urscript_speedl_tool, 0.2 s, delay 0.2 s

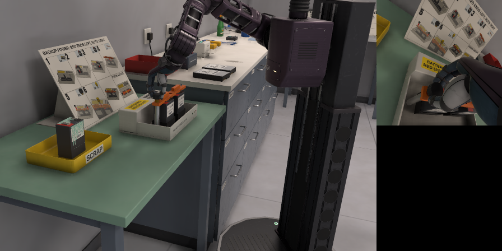R -88 339 1170, 0 100 0, -73 0 69, 21, tips 12 22 104, 20 56 105, 6 55 105, -8 36 47, -18 35 43. Base. Camera 484, 1 35 94, 100 -4 0

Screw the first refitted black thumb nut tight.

speedl(in_tool([0.001, -0.001, -0.002, 0.00, 0.00, -1.42]), a=5)
rq_move(160)
set_thumb([0.002, -0.021, 0.001])
set_index([-0.001, 0.025, 0.002])
set_middle([0.000, 0.024, 0.001])
set_ring([0.000, 0.000, 0.000])
set_little([0.000, 0.000, 0.000])
set_base([0.000, 0.000, 0.00])
